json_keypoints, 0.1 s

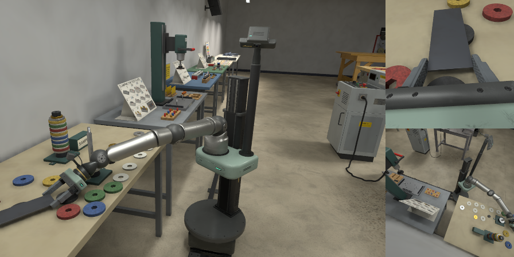R 975 25 19, 89 1 -45, 1 -100 1, 76. Base. Camera 1186 977 601, -66 -68 -33, -73 69 3
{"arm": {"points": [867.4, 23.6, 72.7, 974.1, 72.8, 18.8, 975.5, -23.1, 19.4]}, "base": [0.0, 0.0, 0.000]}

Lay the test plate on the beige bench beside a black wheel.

{"arm": {"points": [867.9, 23.4, 72.6, 974.1, 77.8, 18.1, 975.6, -28.1, 18.3]}}
